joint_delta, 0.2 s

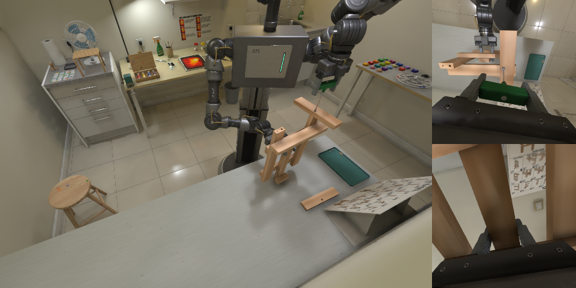R joints 27 7 -89 100 54 -23 13, 480 116 251, 83 55 2, -55 83 0, 48. L joints 151 23 -124 117 -60 47 -158, 420 187 552, -1 1 -100, -37 93 1, 75. Torso joints 885. Base. Camera 1135 -186 975, -69 -6 -73, -7 100 -2

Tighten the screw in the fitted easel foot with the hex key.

R501504500500494493505490 L499500499502502497483490 B500500500
